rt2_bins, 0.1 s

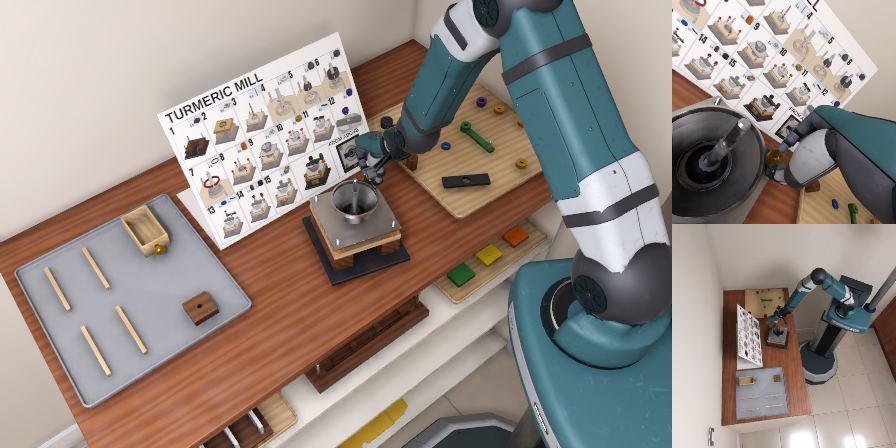R 281 -476 109, 0 0 -100, 40 -92 0, 12, tips 16 28 124, 15 66 126, 6 44 69. Base. Camera 430 361 1029, -6 -62 -78, -99 11 -1

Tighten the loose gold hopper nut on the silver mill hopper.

0 128 128 128 128 128 128 214 123 129 128 132 127 128 128 128 128 128 128 128
